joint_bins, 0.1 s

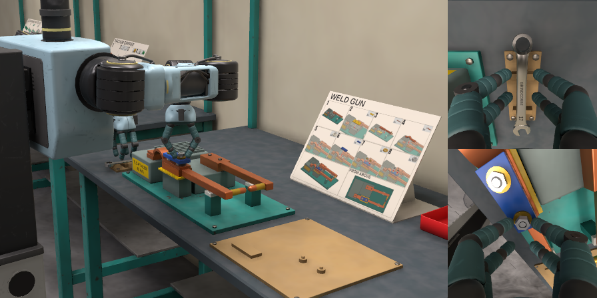R joints 87 -3 -94 74 -89 94 -70, 421 65 129, -9 -14 -99, 84 -54 0, 21, tips 19 -19 131, 19 19 131, -19 18 131, -19 -18 131. L joints 97 73 -121 93 -89 65 103, 449 426 40, 0 0 -100, 11 99 0, 27, tips 19 22 131, 19 -22 131, -19 -22 131, -19 22 131. Torso joints 766. Base. Camera -527 -1288 611, 61 75 -27, 78 -63 1

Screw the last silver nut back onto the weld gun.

130 129 126 132 123 125 86 49 128 128 128 128 128 128 128 128 128 128 128 128 128 128 128 128 128 128 128 63 128 128 128 128 128 128 128 128 128 128 128 128 128 128 128 128
